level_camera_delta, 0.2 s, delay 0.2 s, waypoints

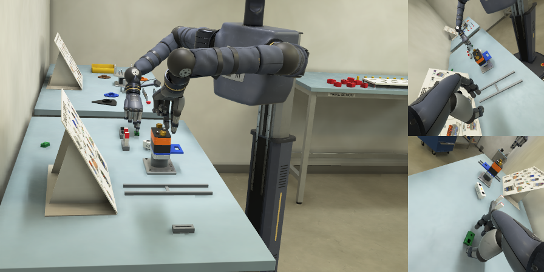R -232 607 2270, 0 100 0, 20 0 -98, 29, tips 15 17 125, 15 78 126, 6 43 74, -10 40 66, -21 39 60. L -59 403 1538, 0 100 0, 30 0 -96, 26, tips 14 -26 124, 24 -67 125, 6 -67 125, -10 -40 66, -22 -39 60. Base. Camera 1490, 2 27 96, 100 -8 0

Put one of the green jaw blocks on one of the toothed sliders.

R500518500500501499501t500500500i500500500m500500500r500500500l500500500 L499501500500501500501t500500500i500500500m500500500r500499499l500500500 B500500500
